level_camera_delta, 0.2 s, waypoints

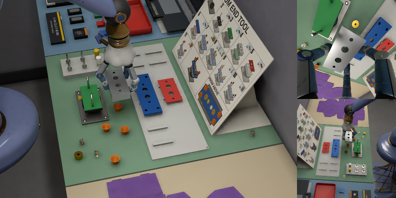R -82 976 1101, 1 100 0, 97 -1 25, 60, tips 0 -46 147, 29 18 145, -29 18 146. Base. Camera 1092, 0 69 73, 100 0 0

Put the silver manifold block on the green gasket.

R450485510500501502485t500520496i499488498m502487498 B500500500
